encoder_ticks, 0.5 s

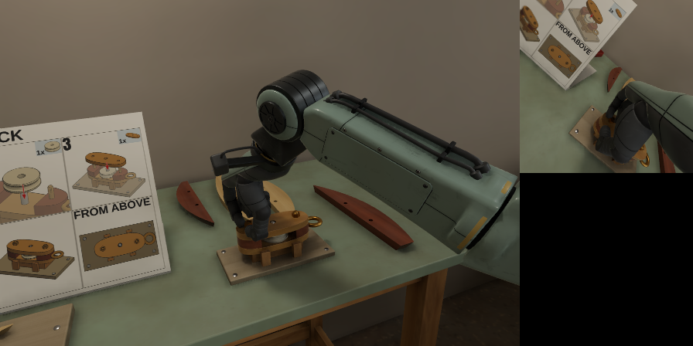R joints 20 17 95 -13 -77 20, 642 -233 73, 1 0 -100, 75 -66 0, 9, tips 22 36 129, 24 77 130, 8 52 89, -13 49 80. Torso joints 725. Base. Camera 416 232 378, 36 -86 -36, -93 -36 -6
2278,2238,3129,1905,1177,2275,9,22,36,129,24,77,130,8,52,89,-13,49,80,725,0,0,2048

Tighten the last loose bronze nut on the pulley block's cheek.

2316,2257,3101,1928,1191,2241,9,23,36,129,24,76,130,7,52,89,-13,49,80,725,0,0,2048
